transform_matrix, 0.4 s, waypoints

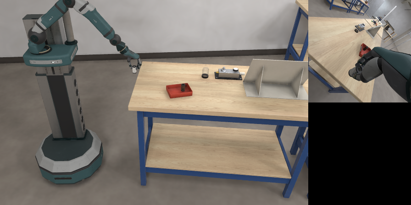R 73 616 1021, 0 0 -100, 4 100 0, 20, tips 15 28 124, 22 63 125, 4 63 125. Base. Camera 1830 729 1960, -82 1 -58, 2 100 -1
matrix: -0.999 0.044 0.002 0.073 0.044 0.999 -0.001 0.616 -0.002 -0.001 -1.000 1.021; gripper: 0.020; thumb: 0.015 0.028 0.124; index: 0.022 0.063 0.125; middle: 0.004 0.063 0.125
base: 0.000 0.000 0.000

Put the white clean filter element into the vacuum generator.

matrix: -0.999 0.043 0.001 0.074 0.043 0.999 -0.001 0.616 -0.001 -0.001 -1.000 1.021; gripper: 0.006; thumb: 0.017 0.043 0.120; index: 0.020 0.052 0.122; middle: 0.004 0.060 0.124
base: -0.076 0.003 -0.094
